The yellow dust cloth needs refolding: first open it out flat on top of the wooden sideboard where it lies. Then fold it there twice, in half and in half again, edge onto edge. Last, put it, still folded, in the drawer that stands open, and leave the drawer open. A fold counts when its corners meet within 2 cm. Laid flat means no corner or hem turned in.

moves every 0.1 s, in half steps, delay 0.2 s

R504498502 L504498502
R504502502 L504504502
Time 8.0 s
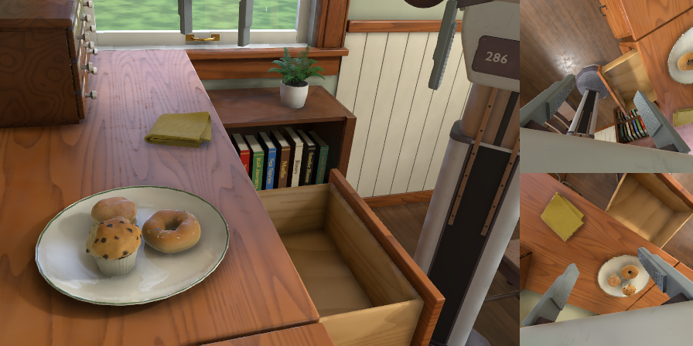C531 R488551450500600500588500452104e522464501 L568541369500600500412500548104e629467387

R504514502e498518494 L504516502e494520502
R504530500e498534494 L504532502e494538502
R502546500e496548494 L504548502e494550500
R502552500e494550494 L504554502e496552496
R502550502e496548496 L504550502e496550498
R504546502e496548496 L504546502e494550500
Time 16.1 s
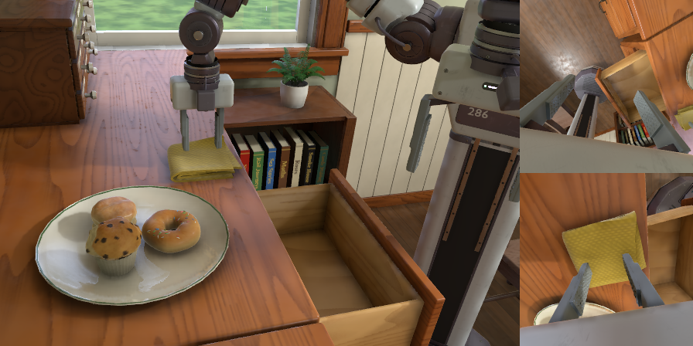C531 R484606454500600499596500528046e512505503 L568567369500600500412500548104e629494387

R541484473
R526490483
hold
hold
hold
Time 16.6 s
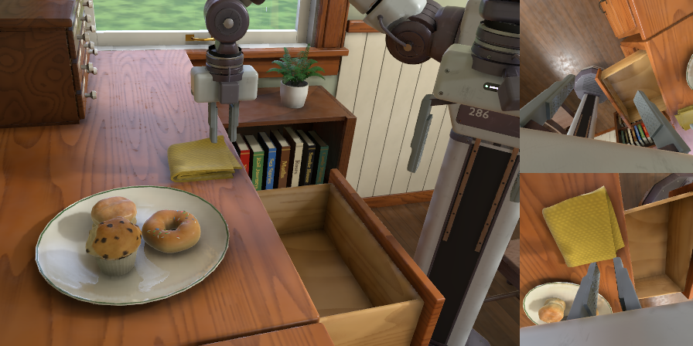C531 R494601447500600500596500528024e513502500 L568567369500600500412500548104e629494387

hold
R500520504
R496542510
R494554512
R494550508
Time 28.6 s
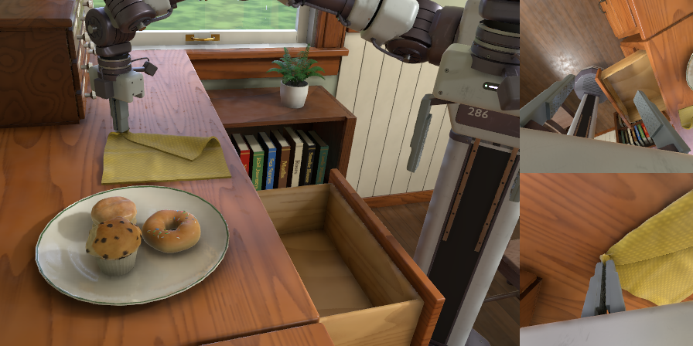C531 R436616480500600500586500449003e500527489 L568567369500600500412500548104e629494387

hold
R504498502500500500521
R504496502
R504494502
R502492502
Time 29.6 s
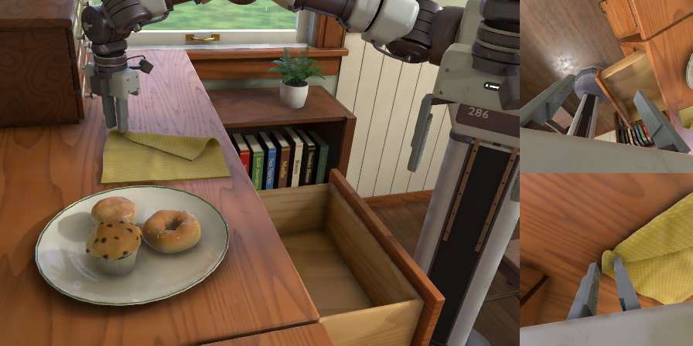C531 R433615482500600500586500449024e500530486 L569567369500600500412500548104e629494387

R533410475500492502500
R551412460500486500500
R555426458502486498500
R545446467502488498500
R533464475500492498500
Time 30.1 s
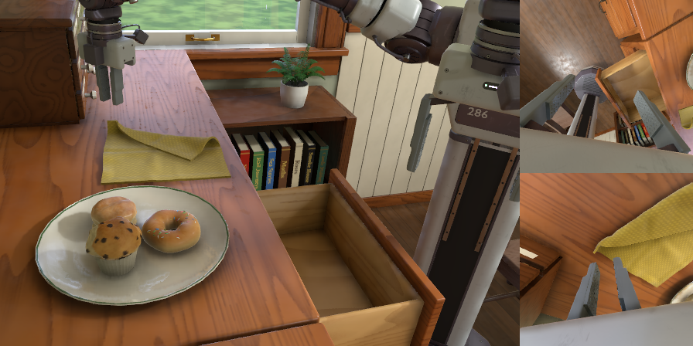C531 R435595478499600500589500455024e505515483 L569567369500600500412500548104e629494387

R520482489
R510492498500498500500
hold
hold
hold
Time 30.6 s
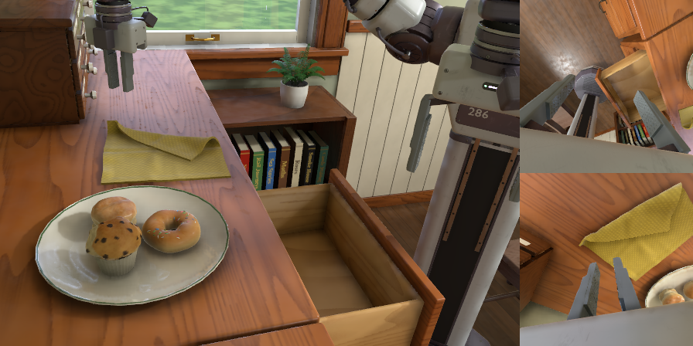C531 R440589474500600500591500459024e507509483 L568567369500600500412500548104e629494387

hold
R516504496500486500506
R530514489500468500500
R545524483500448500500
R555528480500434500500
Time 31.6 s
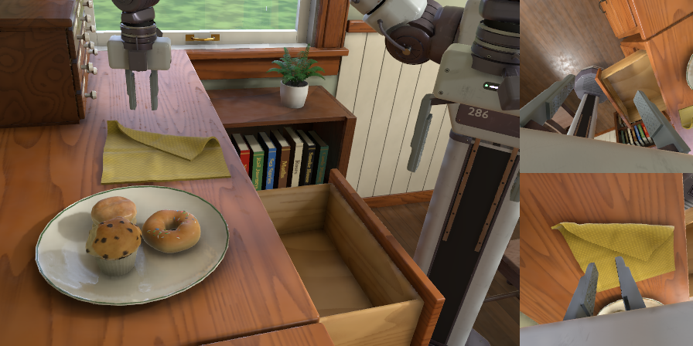C531 R455598467500600500597500524030e512502494 L569567369500600500412500548104e629494387

R565536474500420498500
R559534478500428498500
R548532485500438500500
R532532491498462500500
R518534495498484500500
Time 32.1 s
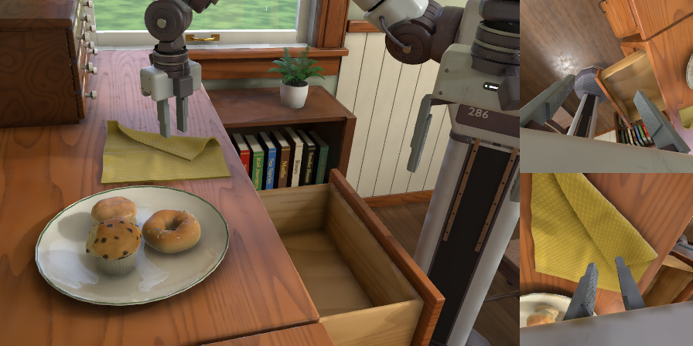C531 R470607461500600501561499579030e514499493 L568567369500600500412500548104e629494387

R510536498
R504534500500500500500
R504522502
hold
hold
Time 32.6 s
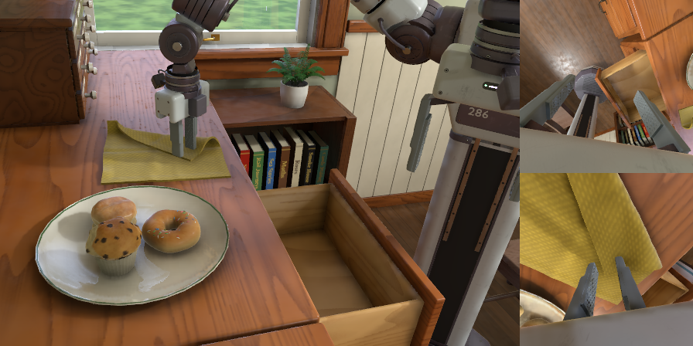C531 R473616460500600500551500586030e511503493 L568567369500600500412500548104e629494387

hold
hold
R500502500
R500506500500500500470
R500506502
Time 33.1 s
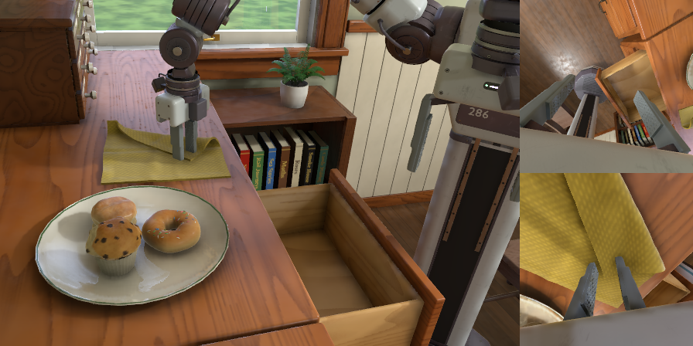C531 R473617460500600500551500586030e511503493 L568567369500600500412500548104e629494387

hold
R502502500
hold
R502500500
R502496500
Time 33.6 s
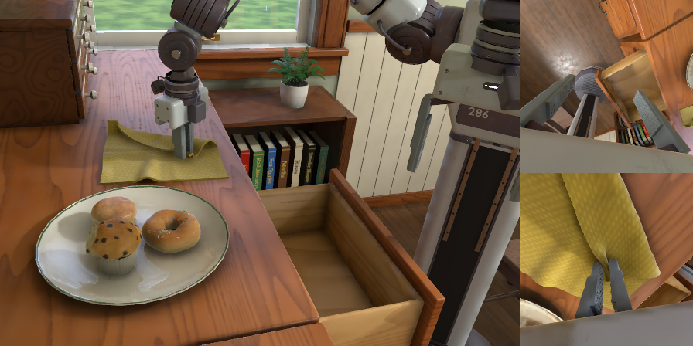C531 R473618460500600500551500586008e510504492 L568567369500600500412500548104e629494387

R502488502
R504476502
R504472502
R504474502
R502484502
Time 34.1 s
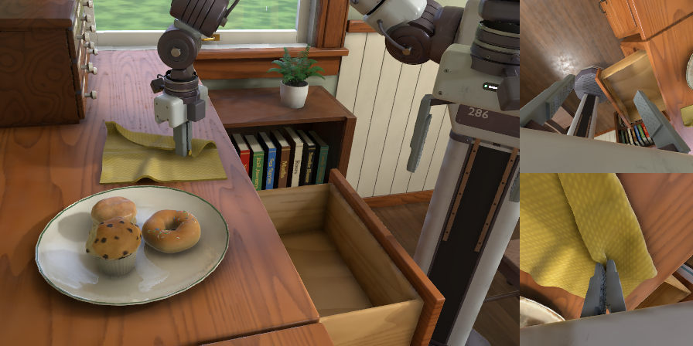C531 R473617460500600500551500586004e511503493 L568567369500600500412500548104e629494387

hold
hold
hold
hold
hold
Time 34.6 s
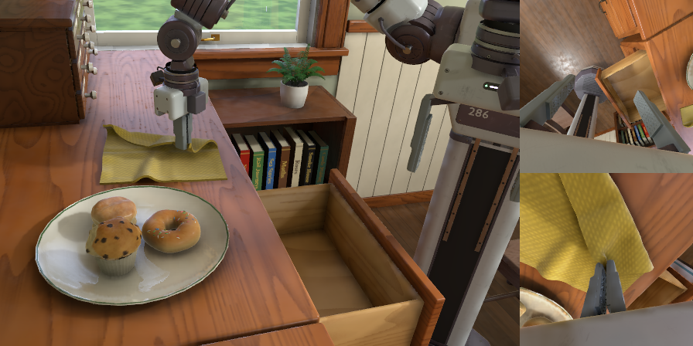C531 R473613460500600500551500586004e512502493 L568567369500600500412500548104e629494387

R507484518500488502500e508486504
R509472538500472502500e518474515
R514460560500458500500e529466529
R516458572500450500500e533466535
R516468580500442500500
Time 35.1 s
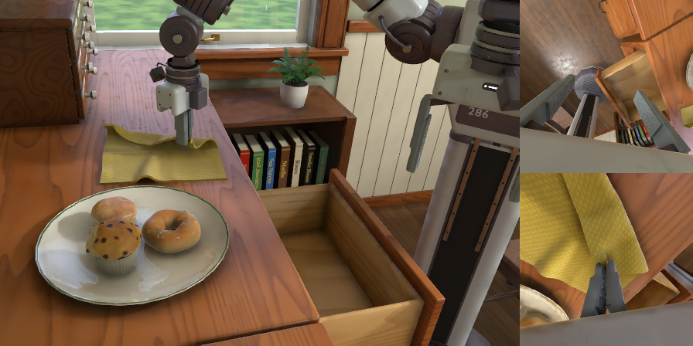C531 R473610465499600500540500591004e516497497 L568567369500600500412500548104e629494387

R514484582500438500500
R514508582502442500500
R514524578502446500500
R512532566500458500500
R510534552500472500500
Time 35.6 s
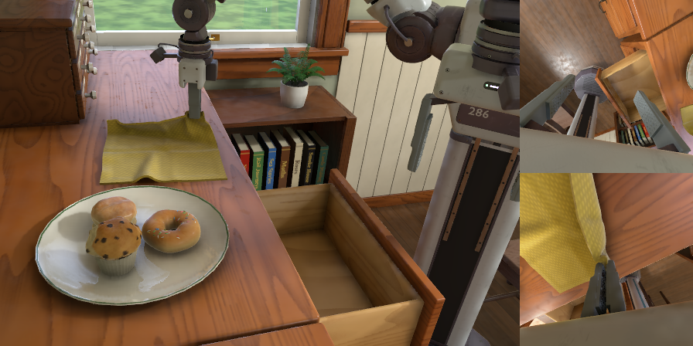C531 R476606482499600500498500600003e522492505 L569567369500600500412500548104e629494387

R509534538500486500500
R507530526
R504518516
hold
hold
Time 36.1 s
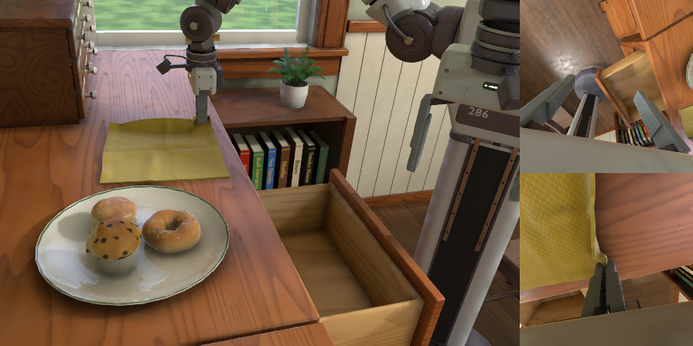C531 R478615495500600500476500597003e520496511 L568567369500600500412500548104e629494387

R504498500
hold
R504498502500500500520
R502496502
R502494502
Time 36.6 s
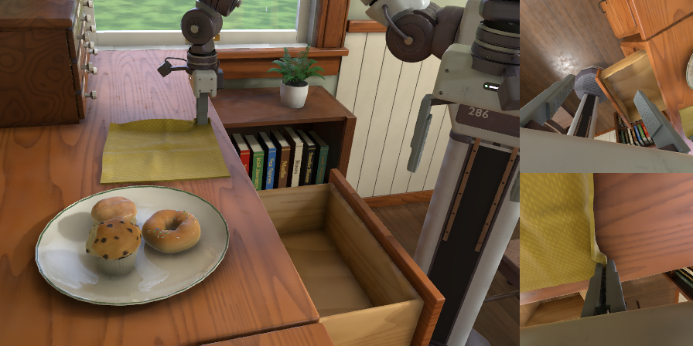C531 R478616495500600500476500597003e520496511 L568567369500600500412500548104e629494387

R502492500
R504492512
R509492532
R509474538
R505442526
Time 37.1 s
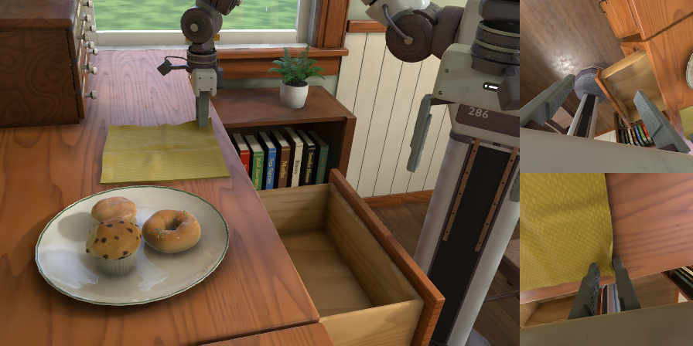C531 R478615496500600500476500597024e522495512 L568567369500600500412500548104e629494387

R490424494500510502500e527462481
R471428461500528500500
R454442433502542500500
R444452422502550498500
R442460420500550500500
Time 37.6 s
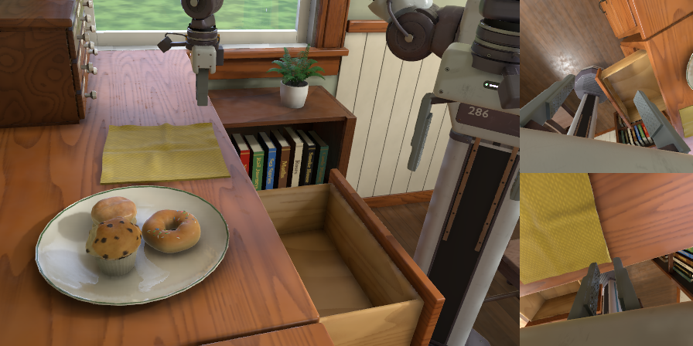C531 R475601496499600500488500599024e526489508 L569567369500600500412500548104e629494387

R444460420498550500500
R448460424500548500500
R454462429500544500500
R462470441500536502500
R471478459500526502500
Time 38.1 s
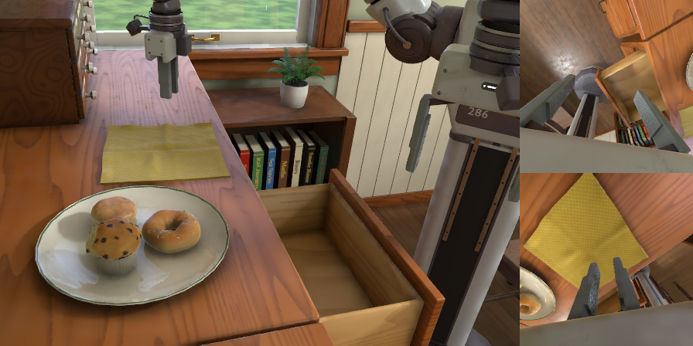C531 R462592478500600500526500597024e520492497 L568567369500600500412500548104e629494387

R483486478500516502500
hold
hold
hold
hold
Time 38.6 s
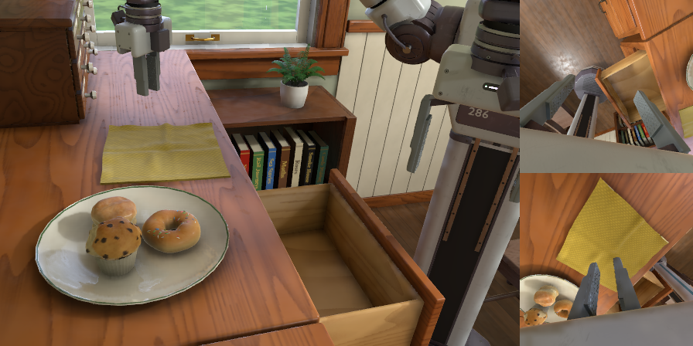C531 R455588468500600501545499589024e517494489 L568567369500600500412500548104e629494387

R509512482498488500503
R519526463498474500500
R530544441500458500500
R538556425500448500500
R541564415500442500500e481528455
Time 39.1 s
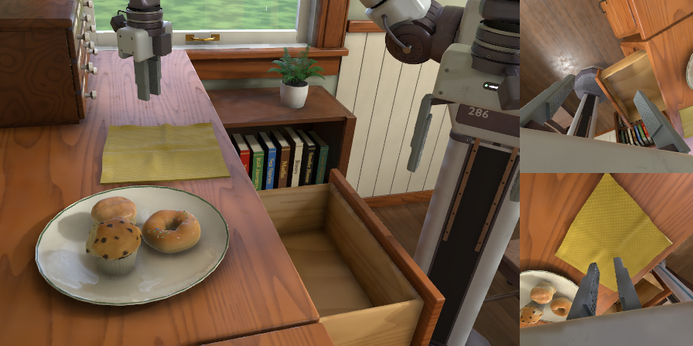C531 R457591464500600500535500594027e517495486 L568567369500600500412500548104e629494387

R541566413498440500500e475538459
R538562423498444500500e475540461
R532556437498452500500e477540465
R523548459498470500500e479536473
R513542478498486500500e481534481
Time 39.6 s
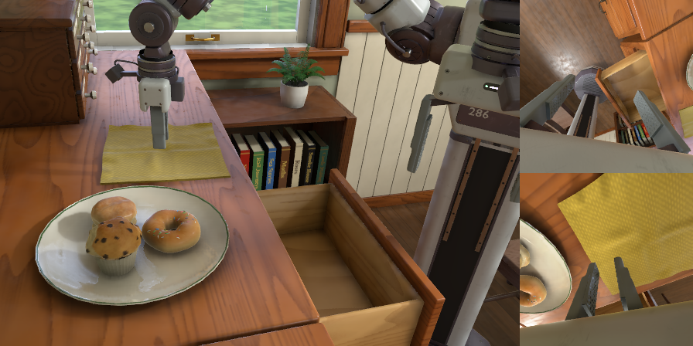C531 R465606445500600500491500600027e513500478 L568567369500600500412500548104e629494387

R506538494
R504534500
R504522502
hold
hold
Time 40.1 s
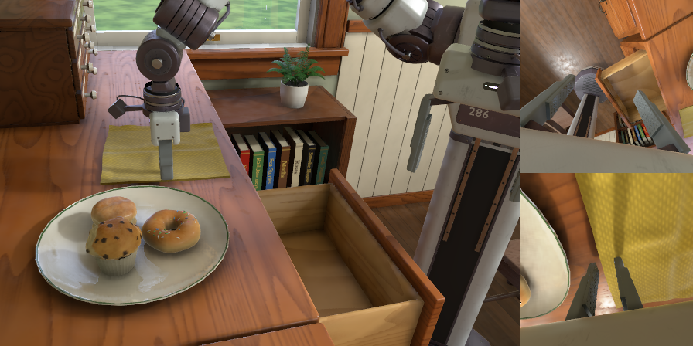C531 R468618440500600500478500597027e509508475 L568567369500600500412500548104e629493387

hold
hold
R500502502502500500500
R500506502502500502473
R502506502
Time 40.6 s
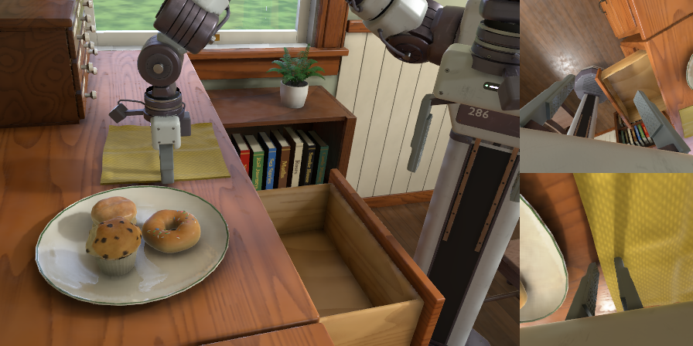C531 R468618439500600499478501597027e509508475 L569567369500600500412500548104e629493387

R502504502
hold
R502502500
hold
R504498500
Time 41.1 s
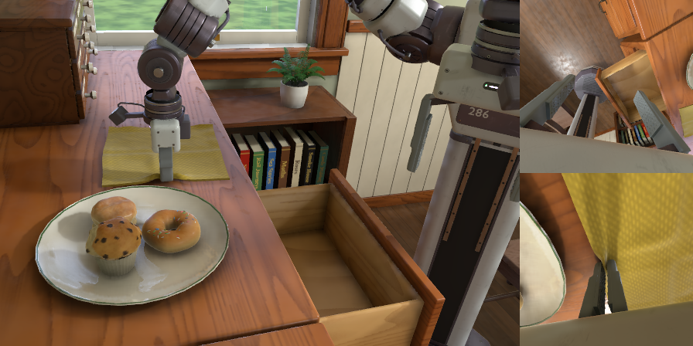C531 R467620440500600500478499597004e508509474 L568567369500600500412500548104e629494387

R504492500
R504486500
R502482500
R502484502
R502488502
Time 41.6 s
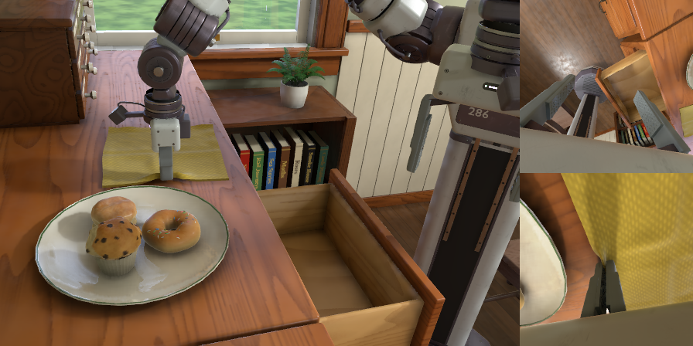C531 R467618439500600500478500597003e509508474 L568567369500600500412500548104e629494387

hold
hold
hold
R504496502492500498500
R502494506484500494500
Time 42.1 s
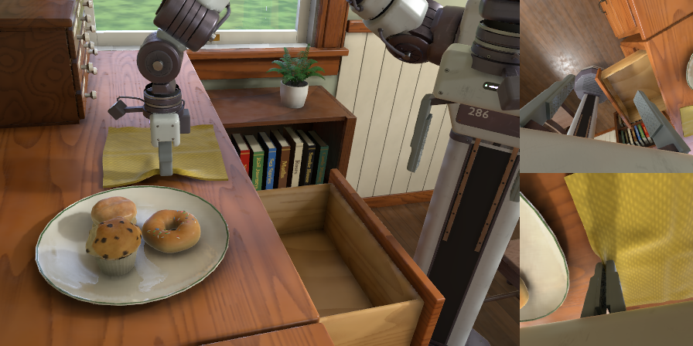C531 R467617440500600500478500597003e509507474 L568567369500600500412500548104e629494387

R502494508478500495500
R500494510478500495500
R502494506476500495500
R502492506478500495500
R502492506478500495500
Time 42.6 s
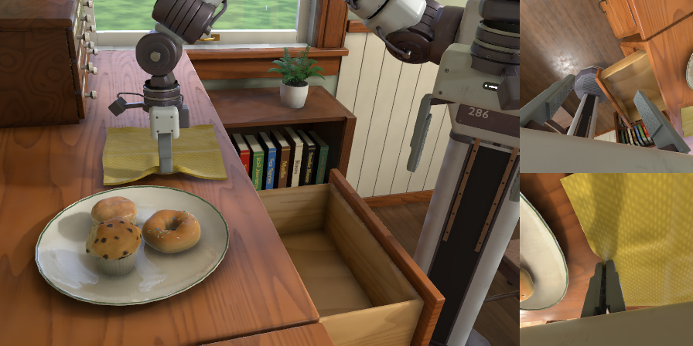C531 R467616441503599488478512597003e508508485 L568567369500600500412500548104e629493387

R502492506478500495500
R502492508478500495500
R502492508478500495500
R500490508476500495500
R502492508478500495500
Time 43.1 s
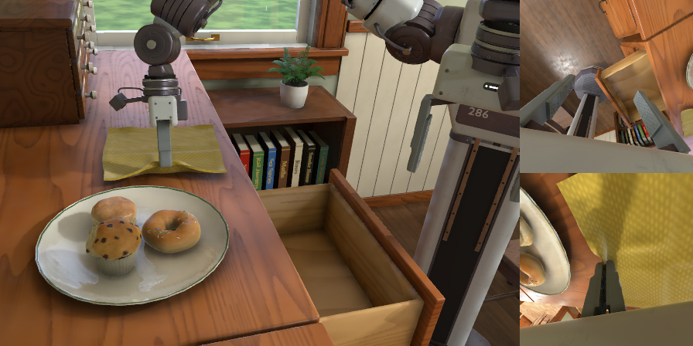C531 R467615442507595470479531593003e507513500 L568567369500600500412500548104e629494387

R502492510478502495500
R500490510478500495500
R498488514474500493500
R499488520474500493500
R499488522472500493500
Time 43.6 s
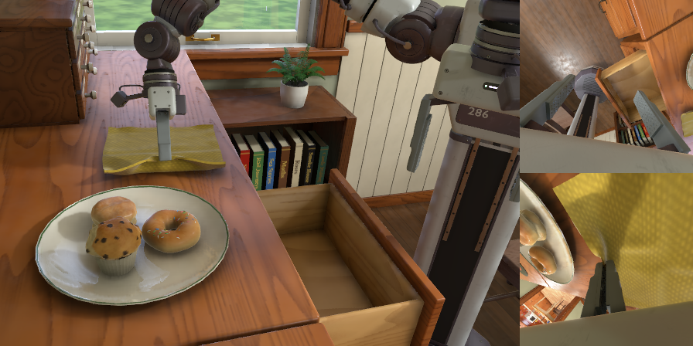C531 R466613444512586450481551584003e508521516 L568567369500600500412500548104e629494387

R499486522472500493500
R499486522470500493500
R499488522472500493500
R501488522474500495500
R501490520476500495500
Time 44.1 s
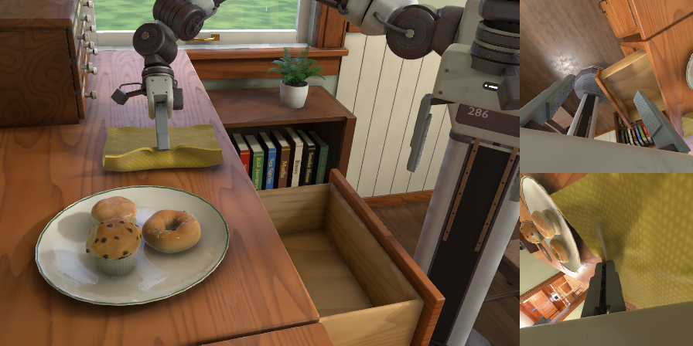C531 R465610450516571431485571569003e510530527 L568567369500600500412500548104e629494387

R502492514484500496500
hold
hold
hold
hold
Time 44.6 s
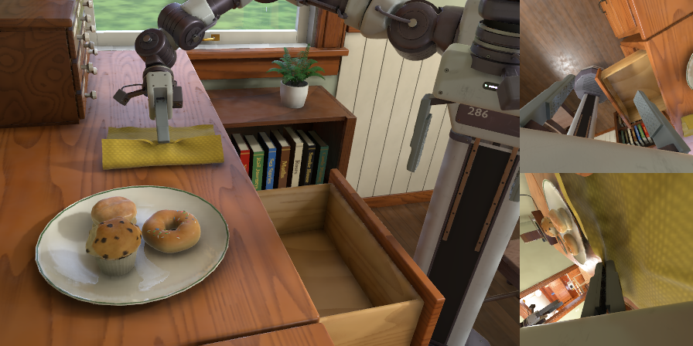C531 R464609453519561423487580559003e511534531 L568567369500600500412500548104e629494387

hold
R502498500498500500500
hold
hold
R504496502
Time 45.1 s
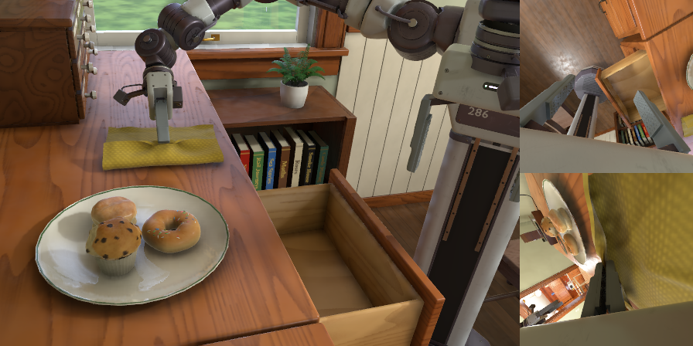C531 R464609453518561423487580559003e511534531 L568567369500600500412500548104e629494387

hold
hold
hold
hold
hold
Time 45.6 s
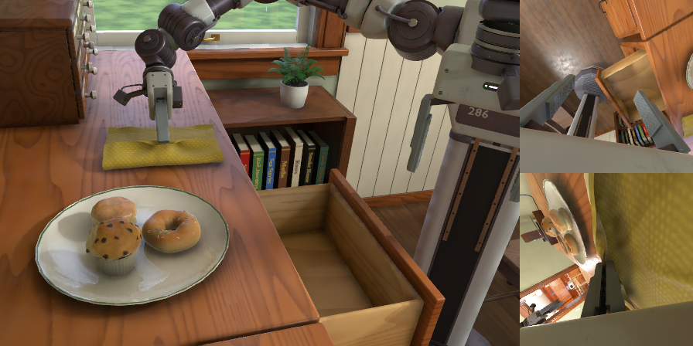C531 R464609453519560422487580559003e511534531 L568567369500600500412500548104e629494387

hold
R504498500
hold
hold
hold
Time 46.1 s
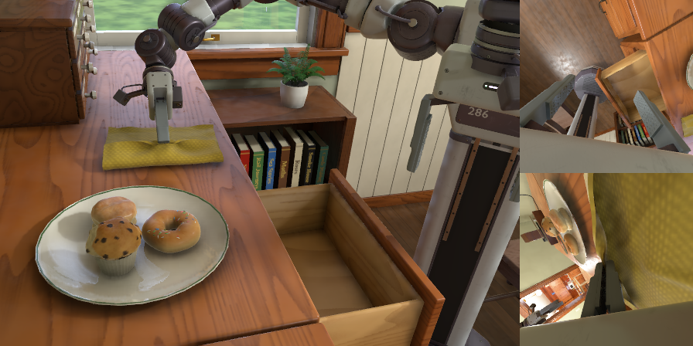C531 R464609453519560422487580559003e511534531 L568567369500600500412500548104e629494387

hold
R499490518496500500500
R495482534494500500500
R491480548494500500500
R490482550494500500500
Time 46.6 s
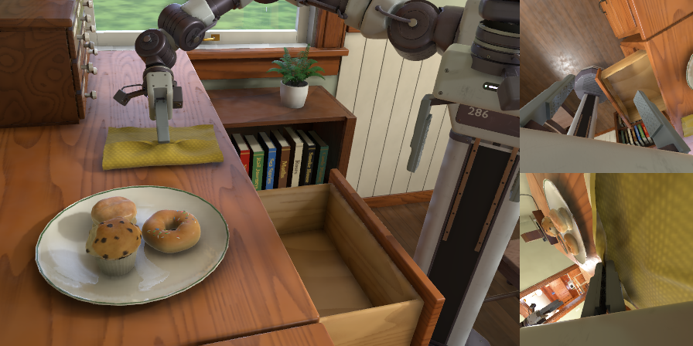C531 R464608455518559422487580558003e512534532 L568567369500600500412500548104e629494387

R490486552
R490490552
R492494552
R492498550
R491502548
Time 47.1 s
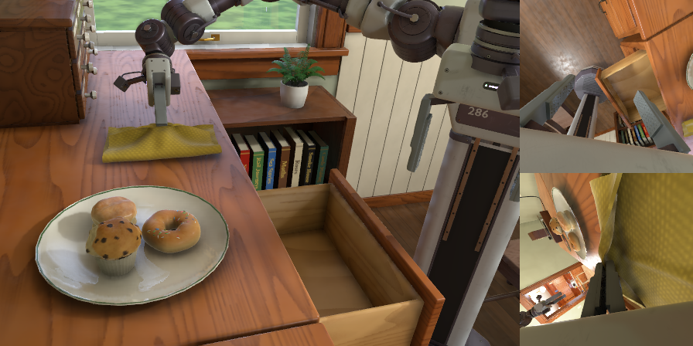C531 R461605467518557420487582556003e514534535 L568567369500600500412500548104e629494387

R491506544
R493508540
R495506534
R499502522
hold
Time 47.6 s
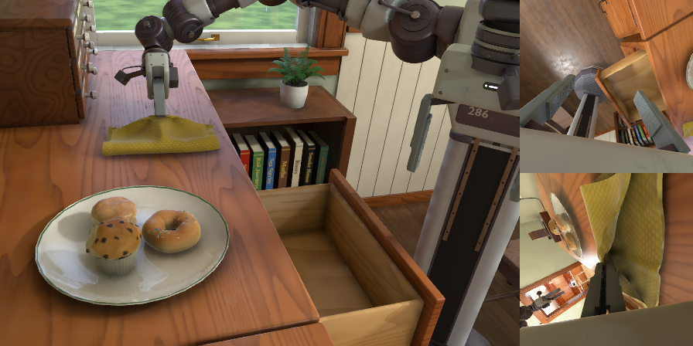C531 R458606479518557420487582556003e514538537 L568567369500600500412500548104e629494387

hold
R504498500
hold
hold
R504508502500502498500
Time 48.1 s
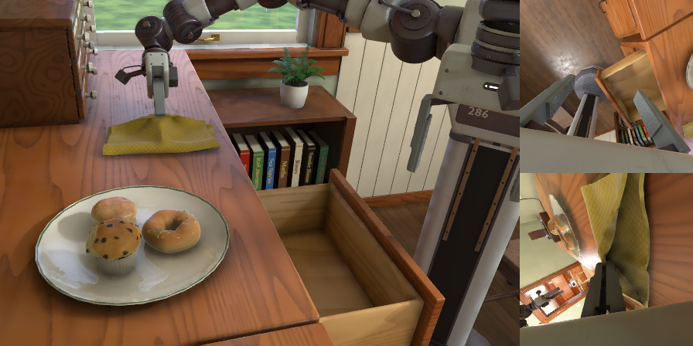C531 R458607480518557420487582556003e514538537 L568567369500600500412500548104e629494387

R506518504500502496500
R508526506502504494500
R506524504502504494513
R506514504
hold
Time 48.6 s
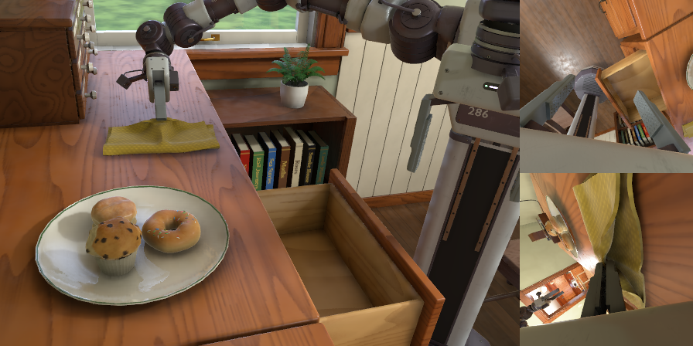C531 R458610481519557420490582556003e514540537 L568567369500600500412500548104e629494387

hold
R502496502
hold
R500496506502500502500
R499492522514500504500
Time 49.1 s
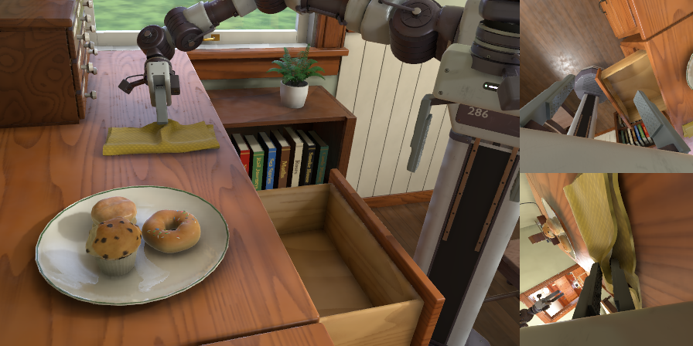C531 R459612482519557420492582557016e514541537 L568567369500600500412500548104e629494387

R495486540528500507513
R495474540540500509500
R497462530548500511521
R494450516556506510500
R490442502562516510500e509376414
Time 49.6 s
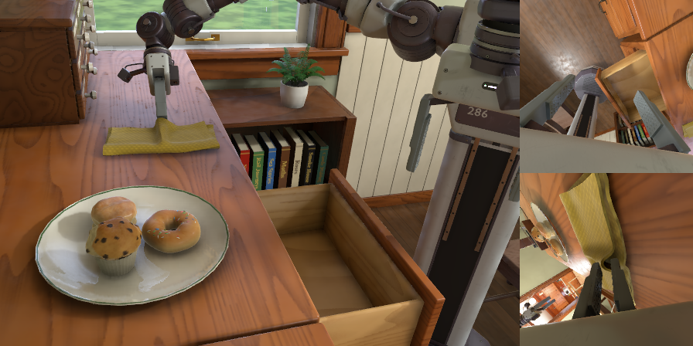C531 R457610488516570431489571569016e514530534 L568567369500600500412500548104e629494387

R488450488552536500500e510410426
R485462482536560493500
R481476481526576487500
R479478479522580487500
R479478477522582487500
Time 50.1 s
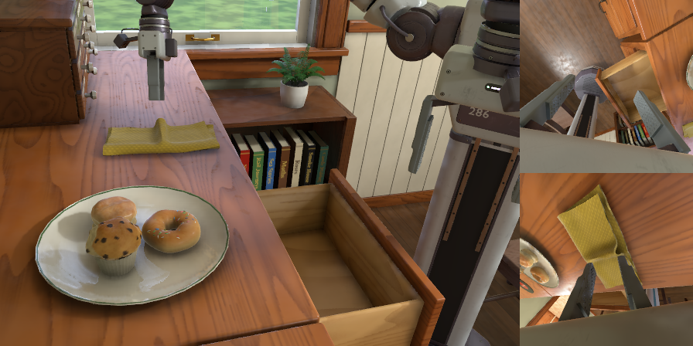C531 R454598487502594466515533593037e517504517 L569568368500600500412500548104e629494387

R481478475522582489500
R481478473522580489500
R483478474522580487500
R485480476522576487500
R487482478520570489500
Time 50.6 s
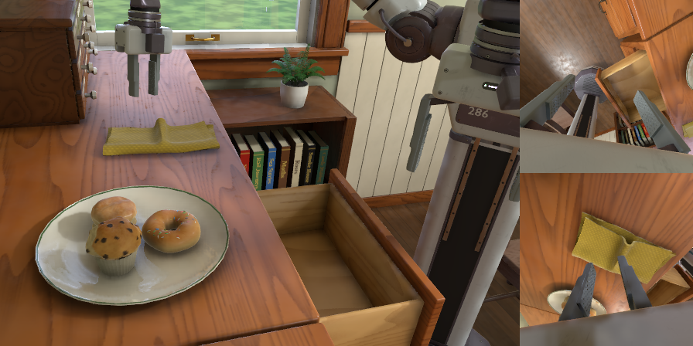C531 R448593481496599486575513565037e514501503 L568567369500600500412500548104e629494387

R492486484514552494500
R498488490508536496500
R502492496504518498500
hold
hold
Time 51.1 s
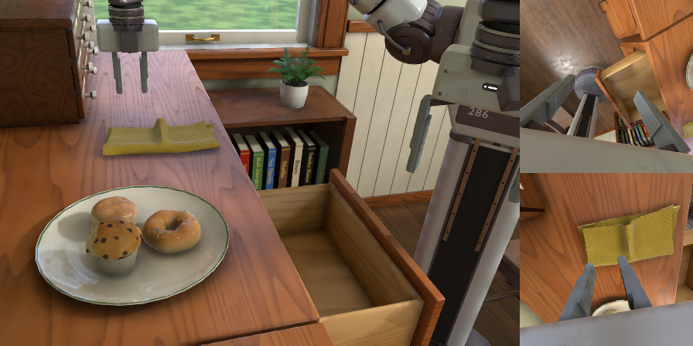C531 R445590476500600500597500524037e511503489 L568567369500600500412500548104e629493387

hold
R518506507500498500490
R539516517
R561528530500498500500
R577536540500498500500e522486573
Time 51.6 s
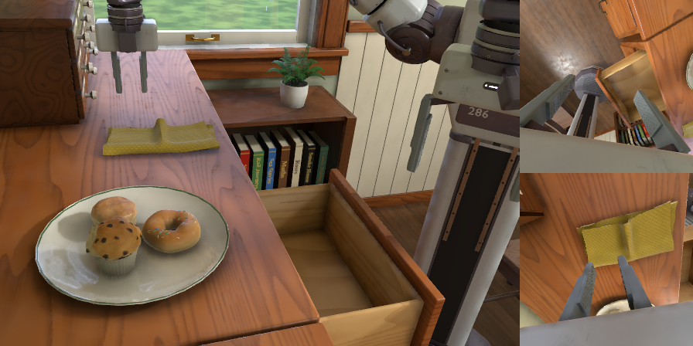C531 R446591477500600500597500523036e511502493 L568568369500600500412500548104e629494387

R587542543500496500500
R591544543500496500500
R591544541500496500500
R589544541500496498500
R577540536500496498500
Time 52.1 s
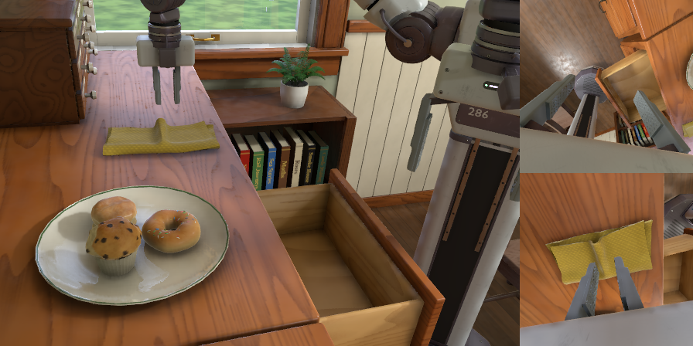C531 R463600485500600500597500525027e517500510 L569567369500600500412500548104e629494387

R561538528
R539536517500498500500
R520536509
R508534504
R504532502
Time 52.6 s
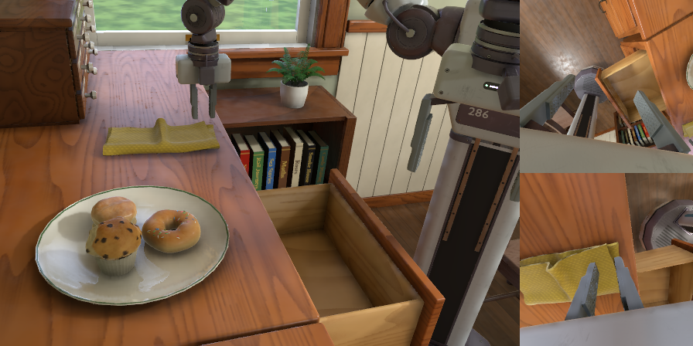C531 R480612493500600500596500528027e521503524 L569567369500600500412500548104e629494387

R504518502
hold
hold
R502498500
hold
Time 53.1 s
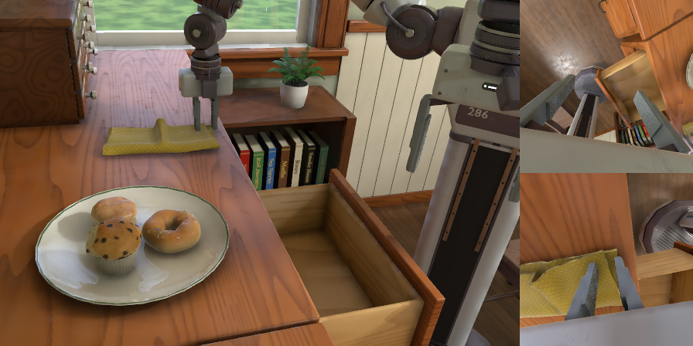C531 R481617493500600500596500528027e520505524 L568567369500600500412500548104e629494387

hold
R502502502
R502504502500500500473
R502504500
R502504500
